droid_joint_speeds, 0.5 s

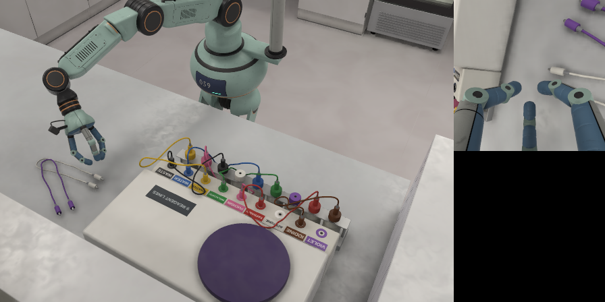R joints 14 63 42 53 70 79, 734 2 88, 29 68 -67, -25 -63 -74, 26, tips 0 -21 146, 18 11 147, -18 11 146. Torso joints 298. Base. Camera 1342 798 1027, -62 -35 -70, -50 87 1

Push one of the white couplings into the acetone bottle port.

[0.00, 0.23, -0.20, 0.02, -0.01, 0.00, 0.81, 0.000, 0.000, 0.000, 0.000, 0.000, 0.000, 0.000, 0.000, 0.000, 0.000, 0.000, 0.000, 0.000]
